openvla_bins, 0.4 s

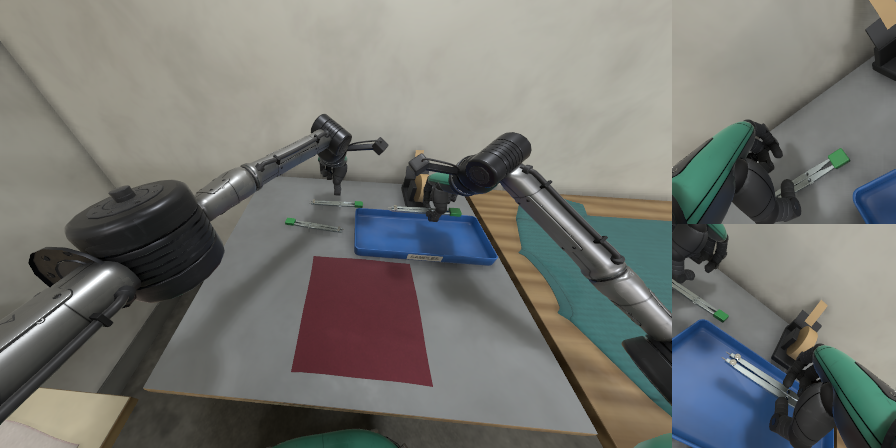R 218 -26 532, -4 72 70, 9 -69 72, 6, tips 18 32 106, 18 61 108, 6 45 63, -10 43 56, -22 42 51. L 7 -103 646, -2 72 69, -5 69 -72, 18, tips 17 -24 106, 17 -70 108, 6 -44 74, -10 -40 66, -22 -39 60. Base. Camera 431, 3 -72 -69

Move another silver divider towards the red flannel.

128 128 128 128 128 128 0 128 128 128 128 128 128 128 128 128 128 128 128 128 128 128 126 144 143 128 127 127 46 128 128 128 128 128 128 128 128 128 128 128 128 128 128 128 128 128 128
